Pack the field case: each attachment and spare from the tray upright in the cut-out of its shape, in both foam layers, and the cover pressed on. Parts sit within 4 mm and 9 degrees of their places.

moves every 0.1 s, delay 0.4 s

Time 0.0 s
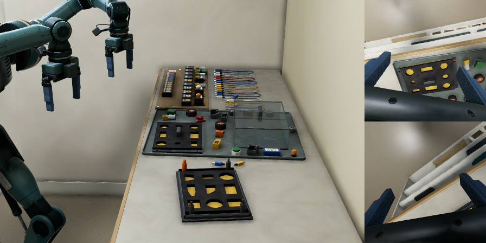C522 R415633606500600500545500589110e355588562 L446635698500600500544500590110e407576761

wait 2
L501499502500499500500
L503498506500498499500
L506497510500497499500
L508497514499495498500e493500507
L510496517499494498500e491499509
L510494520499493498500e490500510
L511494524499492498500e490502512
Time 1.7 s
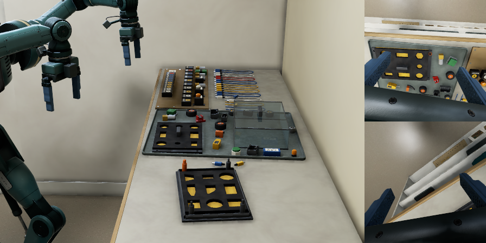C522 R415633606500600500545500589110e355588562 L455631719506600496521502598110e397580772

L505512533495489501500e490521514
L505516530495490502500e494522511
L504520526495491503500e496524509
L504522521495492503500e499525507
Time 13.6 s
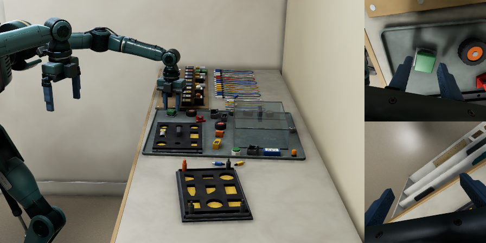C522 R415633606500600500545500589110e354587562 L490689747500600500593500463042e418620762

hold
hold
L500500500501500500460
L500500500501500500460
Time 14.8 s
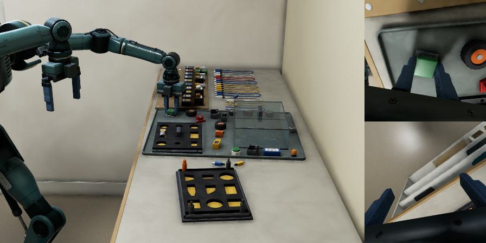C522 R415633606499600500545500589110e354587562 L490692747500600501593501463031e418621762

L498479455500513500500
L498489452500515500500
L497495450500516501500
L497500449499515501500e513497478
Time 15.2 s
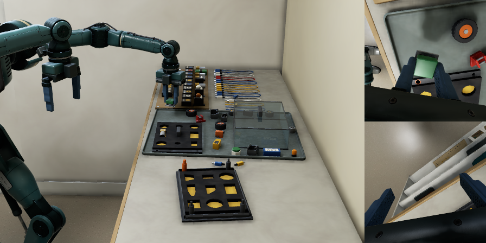C522 R415633606499600500545500589110e354587562 L489677739500600501591500457031e418616763

L497503451499514500500
L498504459500510499500
L498505469500507500500
L499503483
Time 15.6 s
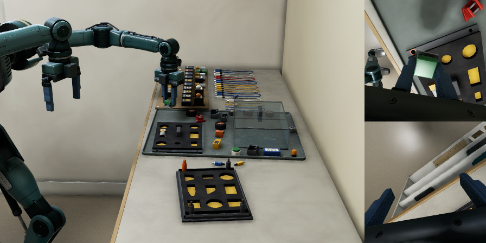C522 R415633606499600500545500589110e354587562 L489673721500600501581501441031e422614756

hold
L500500500
hold
hold
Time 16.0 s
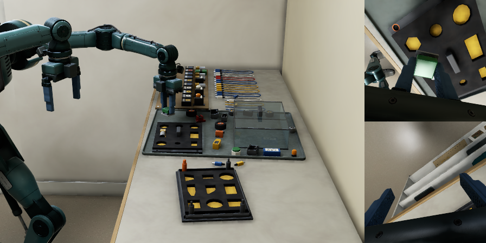C522 R415633606500600500545500589110e354587562 L488675703500600500570501428031e426614747

B506501496
B516501489
L501501499 B529502481
B540503474
B549504468
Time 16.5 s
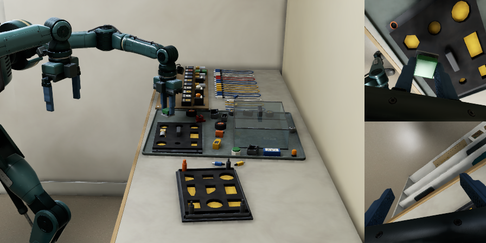C522 R415633606500600500545500589110e354587562 L488675702500600500570500428031e427614746

B557504463
B563503460
B565503457
B567504456
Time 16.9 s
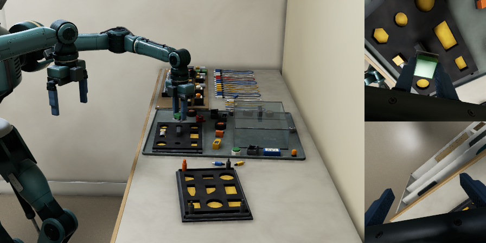C522 R423633595500600500550500586110e359587556 L501675687500600500565500424031e440615737

B566504457
B563503459
B557503462
B550503467
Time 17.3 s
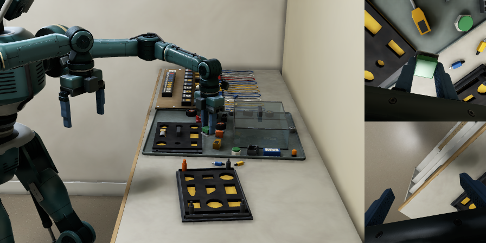C522 R437633571500600500561500580110e369587541 L526675653500600500555501417031e471615711

B540503473
B530502480
B518502488
hold
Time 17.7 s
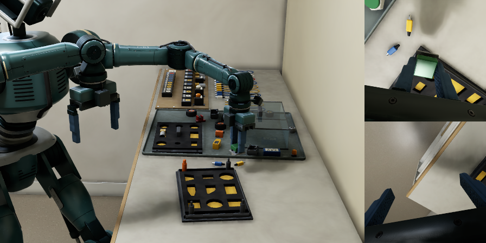C522 R448633547500600500570500572110e377587525 L547675617500600501545501411031e499615681

hold
hold
hold
hold
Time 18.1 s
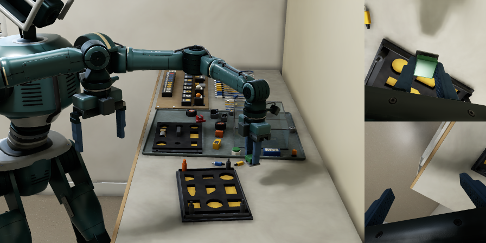C522 R452633536499600500573500568110e380587516 L554675602500600501541501409031e512614664

hold
hold
L493500485500503500500
L486500469500507500500
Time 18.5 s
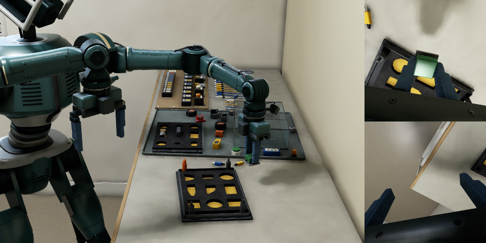C522 R452633536500600500573500568110e380587516 L554675602500600500541500409031e512614664

L481500456500512500500
L479500452500516500500
L478503450500517500500
L479507451500515499500e491503458
L483513461500511499500e491504464
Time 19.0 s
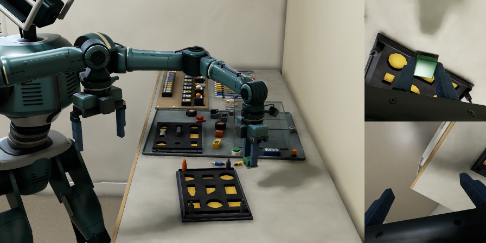C522 R452633536499600500573500568110e380587516 L551675596500600500536500407031e512615660

L487516472500507500500e491506474
L494511487
L499504496
hold
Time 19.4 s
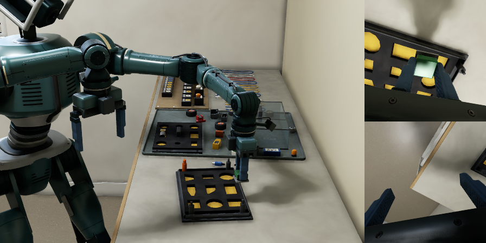C522 R452633536499600500573500568110e380587516 L542676575500600501514501401031e510616642

hold
L500509500
L500517499500501500500
L500517499
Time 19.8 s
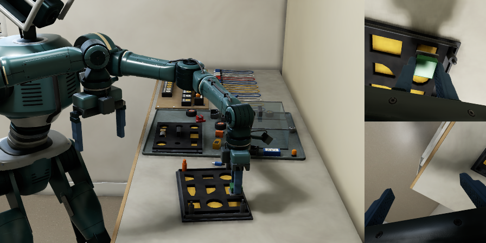C522 R452633536500600500573500568110e380587516 L539681568500600501508501400031e507618635

L500512500
L500509500
L500508500
L500507500
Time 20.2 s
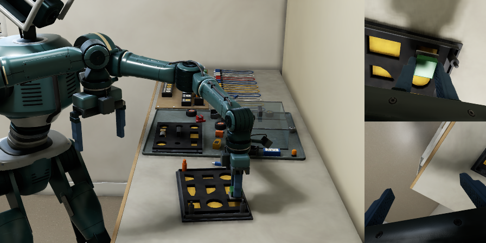C522 R452633536500600500573500568110e380587516 L539685567500600501507501400031e507620634

L500506500
hold
hold
hold
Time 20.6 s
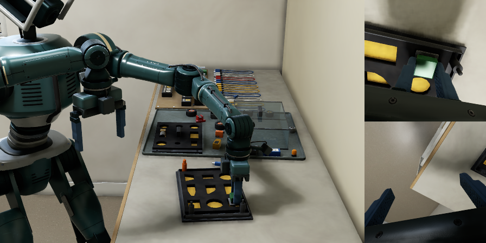C522 R452633536500600500573500568110e380587516 L539689567500600501507501400031e506622634

L500500500
L500500500500500500510
L500499500500500500506
hold
L500498500
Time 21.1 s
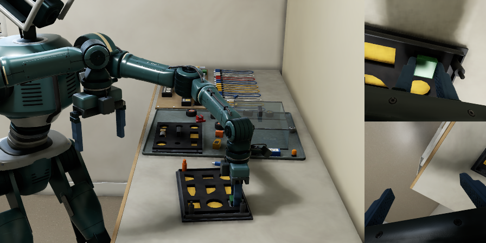C522 R452633536500600500573500568110e380587516 L539691567500600501507501400031e506623633

L500496501
L502484503
L506474509500499499500
L516476523501498498500
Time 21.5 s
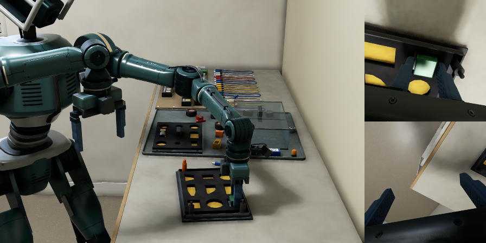C522 R452633536500600500573500568110e380587516 L539691567500600501507501400037e506623633

L526483536501497497500e510487528
L530490544501497496500
L531493545501496495500
L532496545502495495500
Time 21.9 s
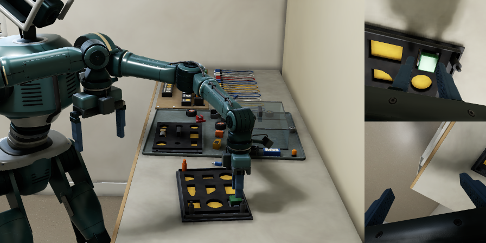C522 R452633536500600500573500568110e380587516 L541683570501600501508501400037e507620636

L533497545502495495500
L532499545502495494500
L532500546502494493500e502496526
L531500545502494493500e501495523
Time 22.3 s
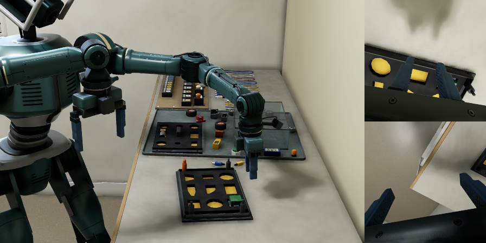C522 R452633536500600500573500568110e380587516 L553679588507600503513502401037e511616650

L532499545502495493500
L532499546501495494500
L532500546501495494500
L532500546501495493500
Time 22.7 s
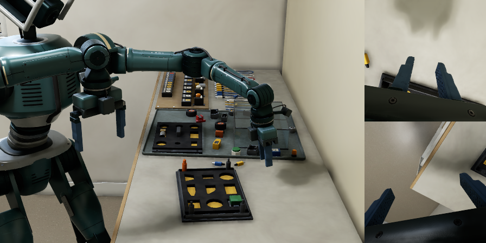C522 R452633536500600500573500568110e380587516 L567678608516599507522503402037e512615662

L532500545501495494500
L531501545501495495500
L530502543501496495500
L526503537501498496500e499500500
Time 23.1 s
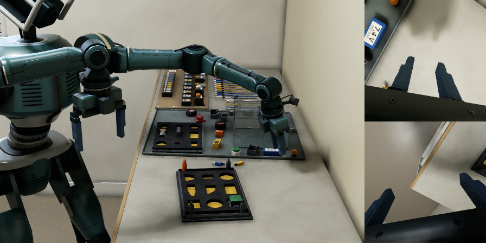C522 R452633536500600500573500568110e380587516 L581678627524597510529503404037e511615671

L520504529500499497500
L512502515500499498500
hold
hold
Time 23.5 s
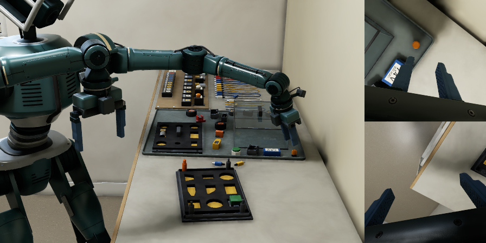C522 R452633536500600500573500568110e380587516 L593679646530595513535501406037e511617674

hold
L499514501
L499528500
L500529500
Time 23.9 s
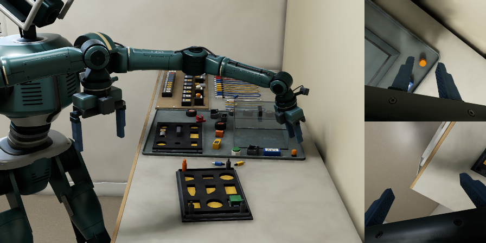C522 R452633536499600500573500568110e380587516 L598680652532594513536501407037e511617673

L500519500
L500511500
L500506500
hold
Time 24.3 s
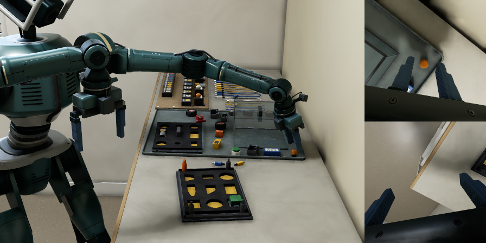C522 R452633536500600500573500568110e380587516 L597687652532594513536501407037e511620672

hold
hold
L500500500500500500463
hold
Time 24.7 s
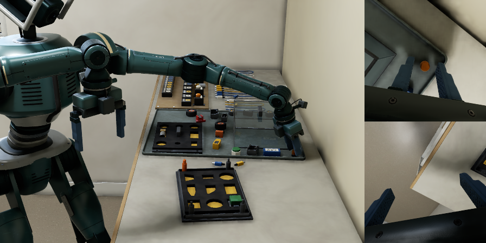C522 R452633536500600500573500568110e380587516 L597692652532594513536501407037e511623670

hold
hold
hold
hold
L497492500500499500500
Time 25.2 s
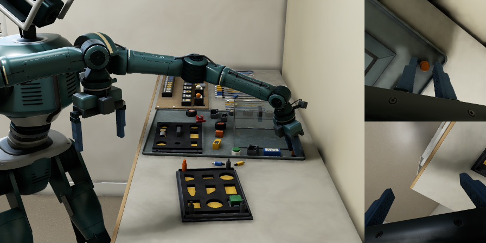C522 R452633536500600500573500568110e380587516 L597692652532594513536501407023e511623670

L492478501499497501500
L481471504498493501500
L465474507496487502500
L453482509496480504500
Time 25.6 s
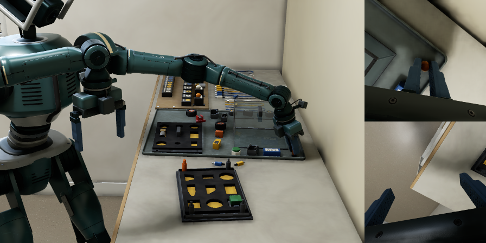C522 R452633536500600500573500568110e380587516 L597691652532594513536501407014e511623670

L446489510495474505500
L444495510495470505500
L444498511495467505500
L446500510496466506500
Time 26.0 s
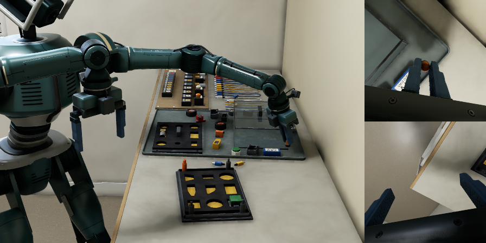C522 R452633536499600500573500568110e380587516 L589682653530595514546499411014e509617683

L447501510498465506500
L449501509499465505500
L449501509500464504500
L449500509501465504500
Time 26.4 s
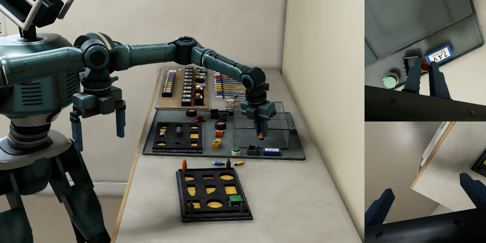C522 R452633536499600500573500568110e380587516 L566678658518597517578496437014e502615700

L449500510503465504500
L447501510504465504500
L445501510505465504500e484501517
Re500502500 L444501510506467503500e483503517
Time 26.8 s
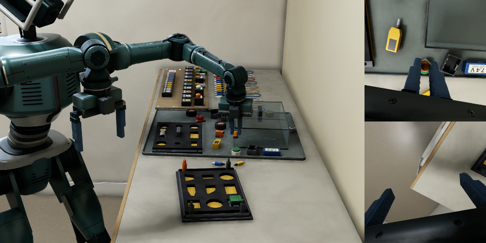C522 R452633536499600500573500568110e380587516 L545678661503598520599500484014e496614709

L443502510507470503500
L447502510506475502500
L456504509505482502500
L468504506503488502500
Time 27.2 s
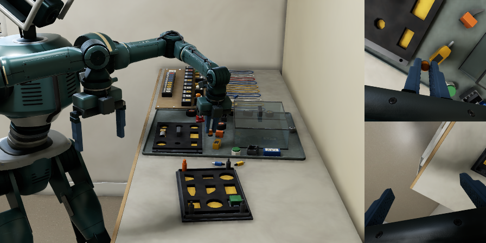C522 R452633536500600500573500568110e380587516 L522678666489597523594503533014e490613716

L484503502
hold
hold
hold
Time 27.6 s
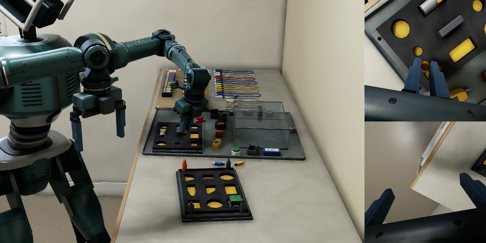C522 R452633536500600500573500568110e380587516 L501679670478594525576500565014e482613723

L501510501
L501519501
L500519501
L500513500
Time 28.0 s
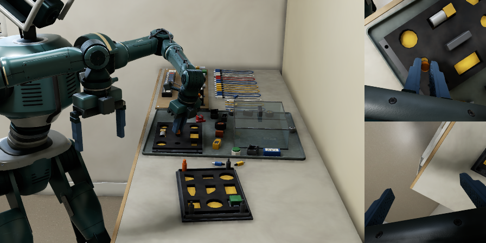C522 R452633536499600500573500568110e380587516 L497680670476594525573500568014e481613724

L500509500
L500508500
L500507500
L500506500
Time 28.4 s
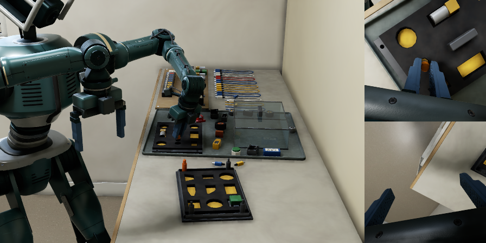C522 R452633536500600500573500568110e380587516 L497686670476594525573501568014e482613723

hold
L500501500
hold
hold
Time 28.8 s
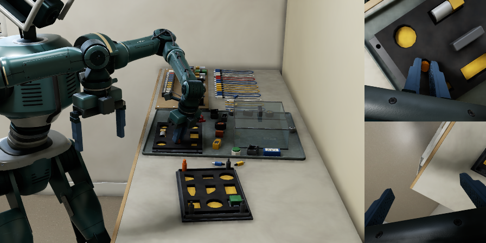C522 R452633536500600500573500568110e380587516 L497689670476594525573500568014e483613722

L500500500500499500528
L500499500
L500498500
L501495501
L504485504500500499500
L508476509500499499500e488501510
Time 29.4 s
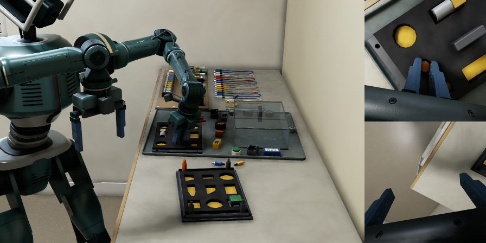C522 R452633536500600500573500568110e380587516 L497690670476594525573500568016e483613722

L518477521500496498500e482501514
L529484534499493495500e477501516
L532491542498490493500e472500517
L529495545497488492500e471501516
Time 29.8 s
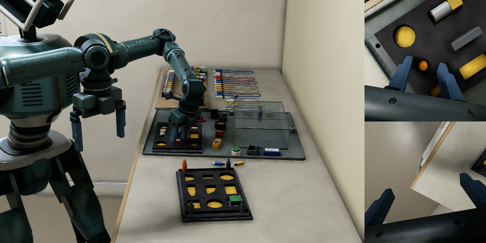C522 R452633536499600500573500568110e380587516 L498687671476594525573500569042e482613723

L530497545497486492500e475501513
L532498544497485491500e481501509
L533499543496485492500e486503505
L533500544496484492500
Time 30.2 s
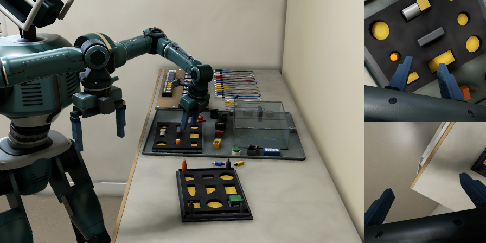C522 R452633536500600500573500568110e380587516 L508680684480596521566497575042e472613729

L532501543496485492500
L533501543496486492500
L533502543496487494500e506506497
L532503541496488495500
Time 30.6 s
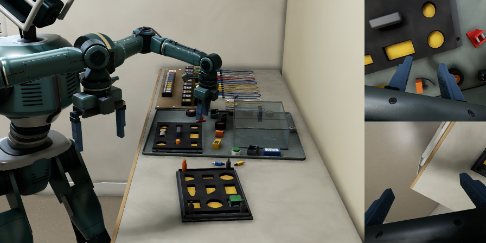C522 R452633536500600500573500568110e380587516 L521679703487598512547495588042e463614734

L528504535497491496500
L521505527499494497500
L513503516
hold
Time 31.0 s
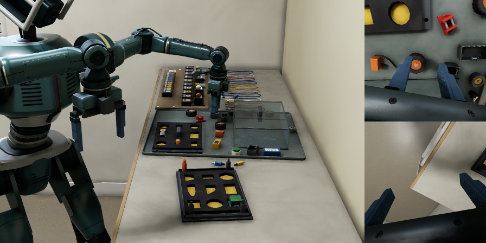C522 R452633536500600500573500568110e380587516 L534679721495600504527497596042e463615734

hold
hold
L500512500
L500523500499500500500
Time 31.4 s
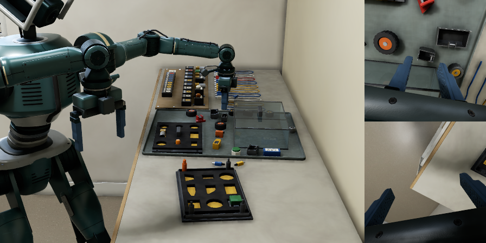C522 R452633536500600500573500568110e380587516 L543681733499600501518500598042e469616731

L500526500
L500522499
L500514500
L500507500
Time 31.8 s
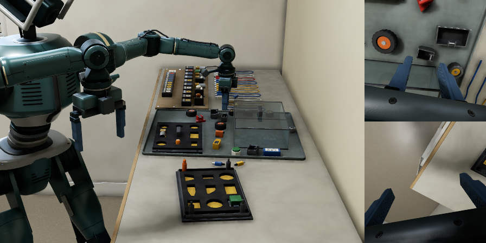C522 R452633536500600500573500568110e380587516 L543682733500600501518499598042e469616731

hold
hold
hold
L499500500500500500460
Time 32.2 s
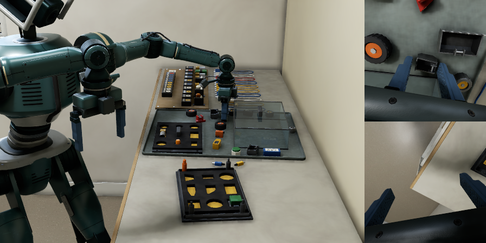C522 R452633536500600500573500568110e380587516 L543692733499600500518500598042e471618730

L499501500500500500460
L500500500500500500460
L500500500
hold
hold
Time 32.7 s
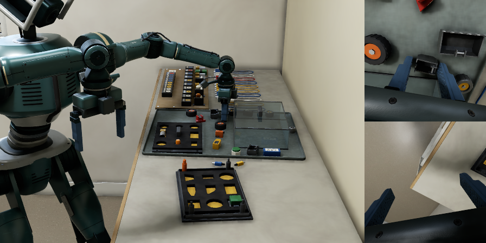C522 R452633536500600500573500568110e380587516 L543692733500600500518500598041e471618730

L500492497
L499479492500501500500
L496472479500504500500e490497505
L493475463500508500500e493498504
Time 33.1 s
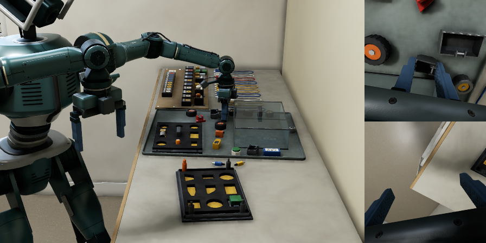C522 R452633536500600500573500568110e380587516 L543692733500600500518500598032e471618730

L491481450500511500500e497499502
L491487445500513501500e502499499
L490493445500515501500
L490497445499516500500
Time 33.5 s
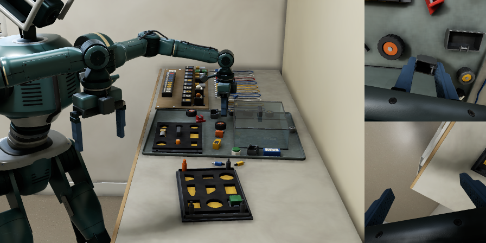C522 R452633536499600500573500568110e380587516 L543685729500600500520500598032e468617731

L490499445499517500500
L490499444499519501500
L490500444500520501500
L490500444500520500500e522500486
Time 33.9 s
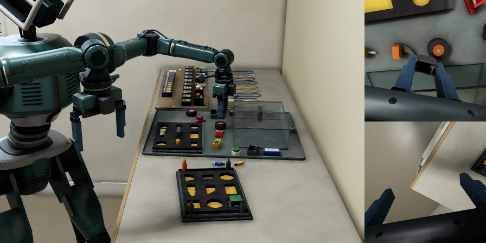C522 R452633536499600500573500568110e380587516 L538679704500600501541499591032e468616731

L490500444499520500500e524502483
L490500445499520500500
L490500444500521500500
L490500444500521500500
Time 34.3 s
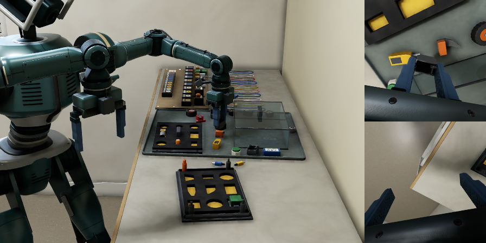C522 R452633536499600500573500568110e380587516 L534679680499600501564500577032e475615728

L490500445499519501500
L490500445499518501500
L490500445499518500500
L490500445500517500500
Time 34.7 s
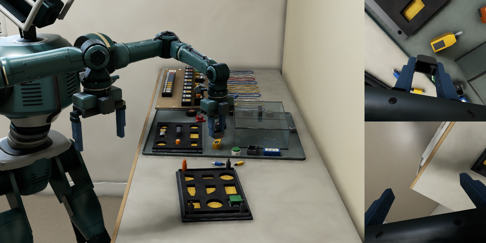C522 R452633536500600500573500568110e380587516 L530679657500600501584500554032e486615719

L490501446500515500500e525496457
L490502445499514500500e523496454
L491503450499511500500e517498457
L492505457499509500500e513501462
